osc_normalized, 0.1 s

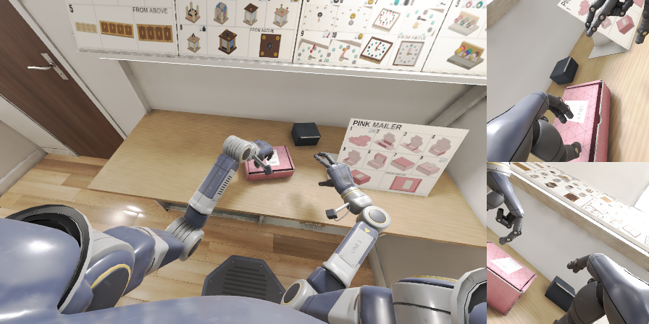R 507 -241 922, 67 27 -69, 64 26 72, 96, tips 15 -12 123, 23 105 125, 6 106 126, -10 40 66, -21 39 60. L 531 -14 905, 14 -2 -99, -78 61 -12, 40, tips 15 -20 124, 24 -75 125, 6 -75 125, -10 -40 66, -22 -39 60. Base. Camera 105 10 1471, 59 8 -81, 14 -99 0

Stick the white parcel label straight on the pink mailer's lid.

[0.000, 0.000, 0.000, 0.000, 0.000, 0.000, -1.00, 0.000, 0.000, 0.000, 0.000, 0.000, 0.000, 0.000, 0.000, 0.000, 0.000, 0.000, 0.000, 0.000, 0.000, 0.000, -0.093, 0.112, 0.044, -0.026, -0.068, 0.184, -0.11, 0.000, 0.018, 0.000, 0.000, -0.011, 0.000, 0.000, -0.011, 0.000, 0.000, 0.000, 0.000, 0.000, 0.000, 0.000, 0.000, 0.000, 0.000]
